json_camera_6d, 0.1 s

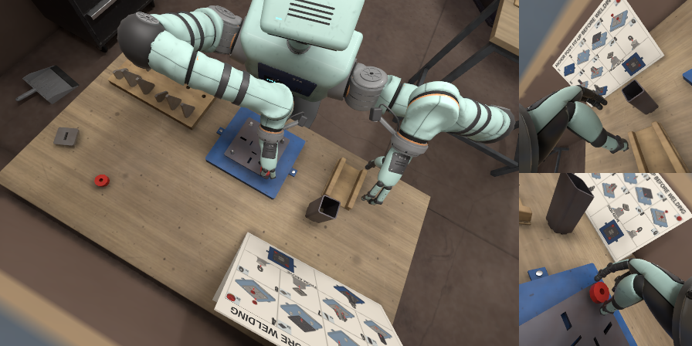R 20 -12 671, -12 30 95, -11 94 -31, 13, tips -6 22 104, 30 58 106, 5 37 58. L 260 22 562, -12 30 95, 21 -92 32, 68, tips 13 1 104, 17 -79 105, 3 -80 105. Base. Camera 690, 12 -30 -95
{"right": {"position": [0.020, -0.012, 0.671], "rotation": [0.987, 0.142, 0.077, -0.111, 0.944, -0.311], "gripper": 0.013, "thumb": [-0.006, 0.022, 0.104], "index": [0.030, 0.058, 0.106], "middle": [0.005, 0.037, 0.058]}, "left": {"position": [0.260, 0.022, 0.562], "rotation": [-0.971, -0.235, -0.046, 0.209, -0.925, 0.319], "gripper": 0.068, "thumb": [0.013, 0.001, 0.104], "index": [0.017, -0.079, 0.105], "middle": [0.003, -0.080, 0.105]}, "base": [0.000, 0.000, 0.000]}

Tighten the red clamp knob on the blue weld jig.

{"right": {"position": [0.020, -0.012, 0.671], "rotation": [0.987, 0.142, 0.077, -0.111, 0.944, -0.311], "gripper": 0.002, "thumb": [0.000, 0.032, 0.104], "index": [0.026, 0.049, 0.104], "middle": [0.005, 0.037, 0.057]}, "left": {"position": [0.260, 0.022, 0.562], "rotation": [-0.971, -0.235, -0.045, 0.209, -0.925, 0.318], "gripper": 0.068, "thumb": [0.013, 0.001, 0.104], "index": [0.017, -0.080, 0.105], "middle": [0.004, -0.080, 0.105]}, "base": [0.000, 0.000, 0.000]}
